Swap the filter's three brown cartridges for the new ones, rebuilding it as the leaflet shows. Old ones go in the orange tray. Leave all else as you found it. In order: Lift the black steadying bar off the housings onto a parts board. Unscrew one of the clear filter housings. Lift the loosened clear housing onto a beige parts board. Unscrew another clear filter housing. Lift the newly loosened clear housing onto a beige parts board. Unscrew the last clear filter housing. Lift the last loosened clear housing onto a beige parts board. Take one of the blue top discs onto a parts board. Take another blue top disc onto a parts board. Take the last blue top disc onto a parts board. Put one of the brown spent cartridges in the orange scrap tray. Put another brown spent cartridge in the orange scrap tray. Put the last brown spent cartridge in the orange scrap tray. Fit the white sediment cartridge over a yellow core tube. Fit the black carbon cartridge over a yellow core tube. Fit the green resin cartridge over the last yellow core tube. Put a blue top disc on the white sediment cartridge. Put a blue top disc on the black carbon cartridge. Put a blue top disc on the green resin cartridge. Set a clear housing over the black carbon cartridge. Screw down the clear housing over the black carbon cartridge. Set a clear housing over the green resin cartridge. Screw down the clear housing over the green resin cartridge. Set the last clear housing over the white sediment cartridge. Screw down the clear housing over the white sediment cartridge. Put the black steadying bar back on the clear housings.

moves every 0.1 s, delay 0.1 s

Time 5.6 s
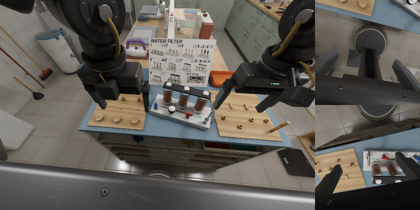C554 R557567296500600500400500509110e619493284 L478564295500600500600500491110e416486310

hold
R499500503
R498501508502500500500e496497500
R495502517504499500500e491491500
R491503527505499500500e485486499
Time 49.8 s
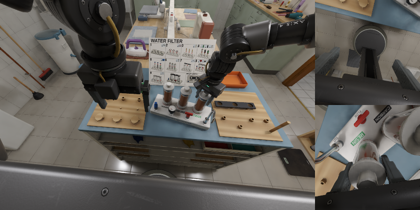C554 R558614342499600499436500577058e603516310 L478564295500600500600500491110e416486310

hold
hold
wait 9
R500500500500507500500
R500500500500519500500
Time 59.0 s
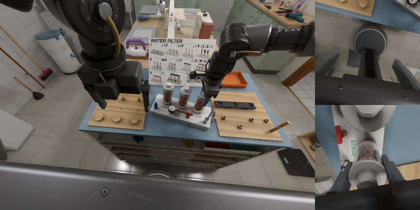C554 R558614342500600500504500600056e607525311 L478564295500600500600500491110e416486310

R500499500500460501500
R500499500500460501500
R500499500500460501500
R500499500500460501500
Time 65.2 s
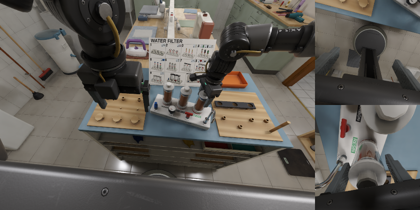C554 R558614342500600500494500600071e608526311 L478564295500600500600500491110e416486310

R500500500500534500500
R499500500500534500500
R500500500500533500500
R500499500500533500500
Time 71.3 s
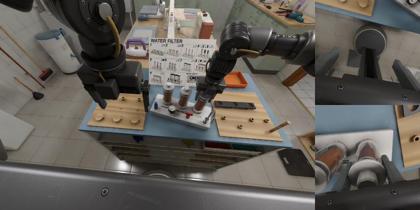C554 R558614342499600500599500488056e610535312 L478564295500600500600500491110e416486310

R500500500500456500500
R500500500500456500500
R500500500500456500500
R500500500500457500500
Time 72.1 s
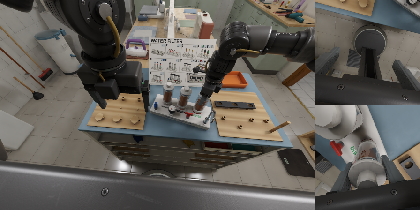C554 R558614342500600499547501588056e609532312 L478564295500600500600500491110e416486310

R500500500500457501500
R500500500500457501500
R500500500500457500500
R500500500500457500500
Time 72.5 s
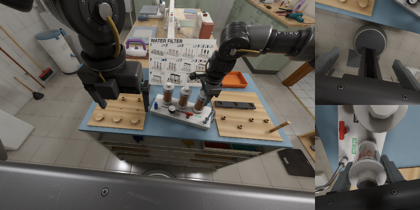C554 R558614342500600500490500599056e609530312 L478564295500600500600500491110e416486310

R500500500500456501500
R500500500500456501500
R500500500500465500500
R500500500500481500500
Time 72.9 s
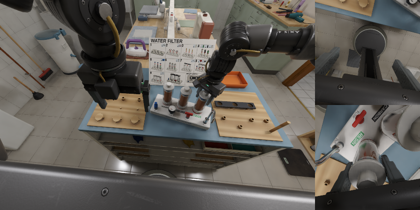C554 R558614342500600500435500576056e608529312 L478564295500600500600500491110e416486310

hold
hold
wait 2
R500499500
Re499495499
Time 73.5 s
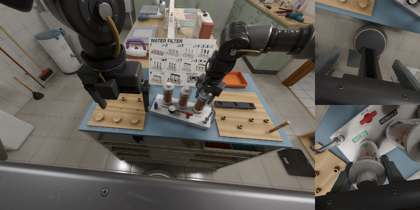C554 R558614342500600500423500564056e608528312 L478564295500600500600500491110e416486310

hold
R500500500e501502500
hold
hold
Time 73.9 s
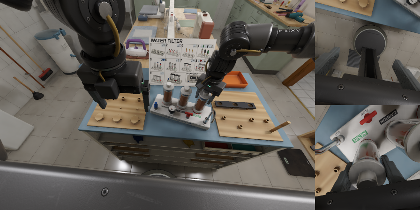C554 R558613342500600500423500564056e608528312 L478564295500600500600500491110e416486310

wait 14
R500500500500500500515
hold
hold
hold
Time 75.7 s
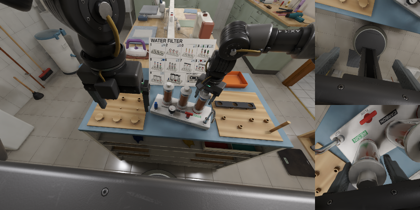C554 R558614342500600500423500564071e608528312 L478564295500600500600500491110e416486310

hold
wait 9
R500500500500505500500
R500500500500517500500
R500500500500527500500
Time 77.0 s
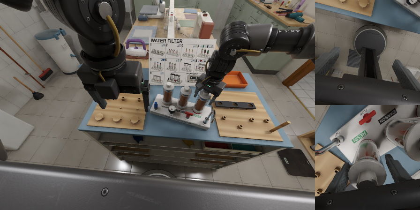C554 R558614342500600500427500568071e608528312 L478564295500600500600500491110e416486310

R500500499500532500500
R500500499500534500500
R500500499500534500500
R500500500500534500500
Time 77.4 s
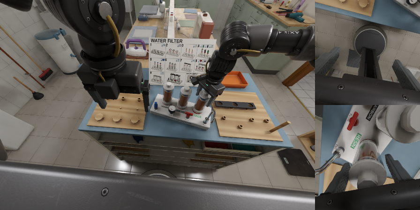C554 R558614341500600500463500593071e609530312 L478564295500600500600500491110e416486310

R499499500500533500500
R499499500500533500500
R500500500500533500500
R500500500500534500500
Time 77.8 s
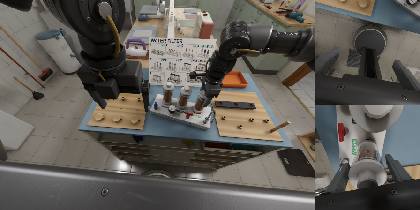C554 R558613341500600499508501600071e609532312 L478564295500600500600500491110e416486310

R500500500500534500500
R500500500500533500500
R500500500500533500500
R500500500500534500500
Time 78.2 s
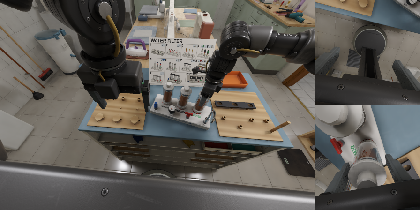C554 R558613342499600500552501585071e609534312 L478564295500600500600500491110e416486310

R501500499500534500500
R501500499500534500500
R500500499500533500500
R499500500499533500500
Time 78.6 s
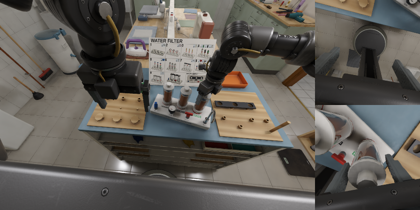C554 R558613341499600500585501553071e610535312 L478564295500600500600500491110e416486310

R499500500499533500500
R500500500500534500500
R500500500500534500500
R500500500500534500500
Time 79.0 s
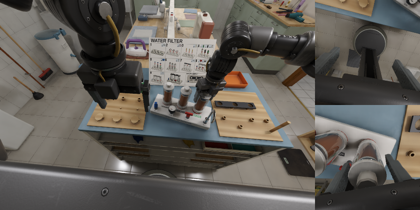C554 R558614341499600500600501509071e610536312 L478564295500600500600500491110e416486309

R500500500500534500500
R499499500500534500500
R499499501500534500500
R500500501500533500500
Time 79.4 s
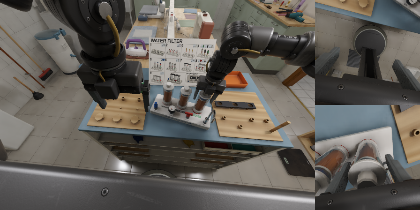C554 R558613342499600500593501463071e610536312 L478564295500600500600500491110e416486310

R500500500500529500500
R500500499500517500500
hold
hold
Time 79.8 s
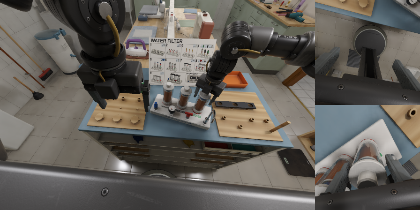C554 R558614342499600500576501435071e610536312 L478564295500600500600500491110e416486310

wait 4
R500500500500500500492
hold
hold
R500500500500500500492
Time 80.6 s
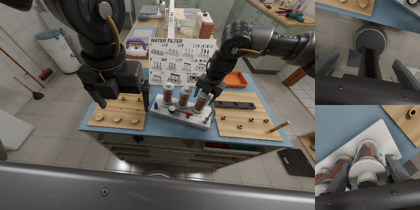C554 R558614342499600500576501435065e610536312 L478564295500600500600500491110e416486310

hold
R500500500500500500492
hold
R500500500500500500492
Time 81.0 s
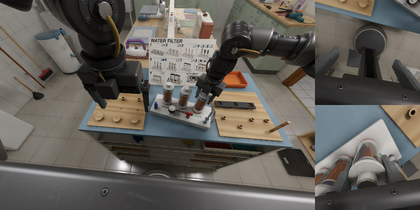C554 R558614342499600500576501435057e610536312 L478564295500600500600500491110e416486310

hold
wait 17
R500500500500494500500
R500499500500478500500
R500499500500464500500
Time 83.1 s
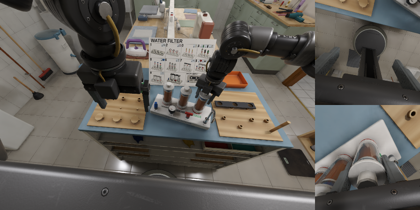C554 R558614342499600500580501440056e610536312 L478564295500600500600500491110e416486310

R500499500500457500500
R500499500500457500500
R500499500500457500500
R500499500500457500500
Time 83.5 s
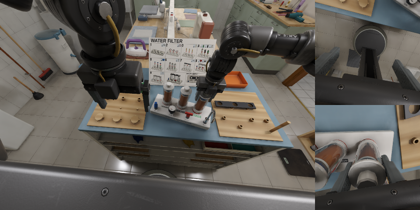C554 R558613342499600500600501493056e610535312 L478564295500600500600500491110e416486310

R500499500500457500500
R500499500501456500500
R500499500501456500500
R500499500500457500500
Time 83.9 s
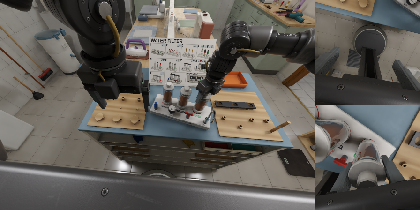C554 R558613341500600499586501551056e609533312 L478564295500600500600500491110e416486309

R500499500500457500500
R500499500500457500500
R500499500500457500500
R500499500500456500500
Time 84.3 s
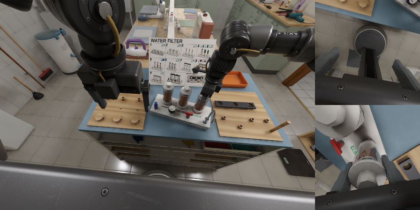C554 R558613342500600499543501590056e609532312 L478564295500600500600500491110e416486310

R500499500500456500500
R500499500500457500500
R500499500500457501500
R500499500500457501500
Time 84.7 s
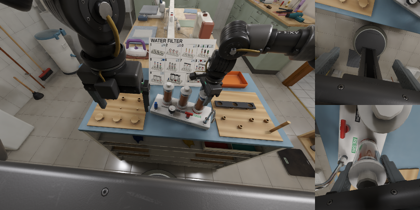C554 R558613342500600499485501599056e608530312 L478564295500600500600500491110e416486310

R500499500500456500500
R500499500500457500500
R500499500500463500500
R500499500500478500500
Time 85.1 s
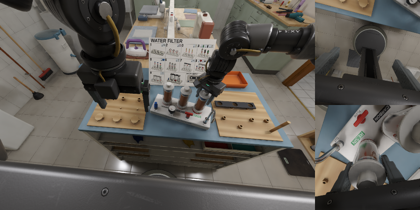C554 R558613342500600500432501574056e608529312 L478564295500600500600500491110e416486310

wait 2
R500500500
hold
R500499500
Re499494499
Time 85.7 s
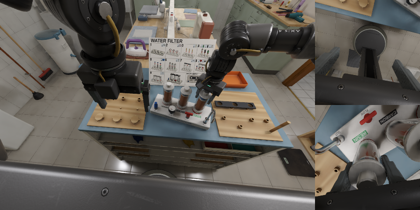C554 R558613342500600500424501565056e608528312 L478564295500600500600500491110e416486310

R500498500
R500500500e500502500
hold
hold
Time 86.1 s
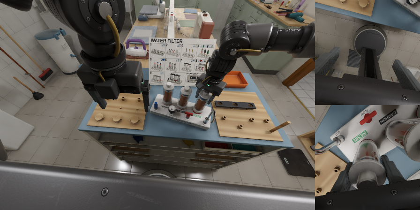C554 R558613342500600500424501565056e608527312 L478564295500600500600500491110e416486310

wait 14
R500500500500500500515
hold
hold
hold
